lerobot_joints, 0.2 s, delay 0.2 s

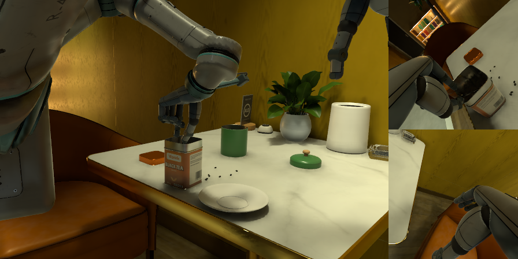R joints 157 62 50 113 67 91 -155, 514 -249 1047, 0 0 -100, 99 -15 0, 93, tips 15 -10 122, 21 103 119, 4 105 123, -13 105 119, -28 102 98. L joints 131 19 51 109 65 136 -60, 419 151 883, -3 16 -99, 23 -96 -16, 3, tips 15 -32 122, 16 -63 122, 6 -37 87, -8 -31 78, -18 -32 70. Torso joints 679. Camera 107 -544 1058, 44 88 -21, 90 -44 2
{"right_j1.pos": 156.8, "right_j2.pos": 62.3, "right_j3.pos": 49.5, "right_j4.pos": 112.8, "right_j5.pos": 66.8, "right_j6.pos": 91.1, "right_j7.pos": -154.6, "right_grip.pos": 100, "right_thumb_x.pos": 14.9, "right_thumb_y.pos": -9.7, "right_thumb_z.pos": 122.0, "right_index_x.pos": 21.2, "right_index_y.pos": 103.4, "right_index_z.pos": 119.1, "right_middle_x.pos": 4.0, "right_middle_y.pos": 104.9, "right_middle_z.pos": 122.9, "right_ring_x.pos": -12.5, "right_ring_y.pos": 105.4, "right_ring_z.pos": 119.5, "right_little_x.pos": -28.3, "right_little_y.pos": 101.5, "right_little_z.pos": 98.4, "left_j1.pos": 131.4, "left_j2.pos": 19.5, "left_j3.pos": 51.1, "left_j4.pos": 108.7, "left_j5.pos": 65.4, "left_j6.pos": 136.3, "left_j7.pos": -60.2, "left_grip.pos": 3, "left_thumb_x.pos": 15.2, "left_thumb_y.pos": -32.2, "left_thumb_z.pos": 122.1, "left_index_x.pos": 15.6, "left_index_y.pos": -62.9, "left_index_z.pos": 122.3, "left_middle_x.pos": 6.2, "left_middle_y.pos": -36.6, "left_middle_z.pos": 86.7, "left_ring_x.pos": -8.4, "left_ring_y.pos": -31.2, "left_ring_z.pos": 78.0, "left_little_x.pos": -18.3, "left_little_y.pos": -32.4, "left_little_z.pos": 70.0, "t1.pos": 679.2}

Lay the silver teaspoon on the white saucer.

{"right_j1.pos": 156.9, "right_j2.pos": 62.3, "right_j3.pos": 49.6, "right_j4.pos": 112.7, "right_j5.pos": 66.9, "right_j6.pos": 91.2, "right_j7.pos": -154.7, "right_grip.pos": 100, "right_thumb_x.pos": 14.8, "right_thumb_y.pos": -9.7, "right_thumb_z.pos": 122.0, "right_index_x.pos": 21.3, "right_index_y.pos": 103.4, "right_index_z.pos": 119.1, "right_middle_x.pos": 3.9, "right_middle_y.pos": 104.9, "right_middle_z.pos": 122.9, "right_ring_x.pos": -12.6, "right_ring_y.pos": 105.3, "right_ring_z.pos": 119.5, "right_little_x.pos": -28.4, "right_little_y.pos": 101.5, "right_little_z.pos": 98.4, "left_j1.pos": 132.2, "left_j2.pos": 22.4, "left_j3.pos": 50.6, "left_j4.pos": 111.3, "left_j5.pos": 63.7, "left_j6.pos": 136.9, "left_j7.pos": -60.7, "left_grip.pos": 3, "left_thumb_x.pos": 14.4, "left_thumb_y.pos": -32.0, "left_thumb_z.pos": 121.8, "left_index_x.pos": 15.3, "left_index_y.pos": -63.1, "left_index_z.pos": 122.5, "left_middle_x.pos": 6.2, "left_middle_y.pos": -36.6, "left_middle_z.pos": 86.9, "left_ring_x.pos": -8.4, "left_ring_y.pos": -31.4, "left_ring_z.pos": 77.6, "left_little_x.pos": -18.0, "left_little_y.pos": -32.5, "left_little_z.pos": 70.3, "t1.pos": 678.3}
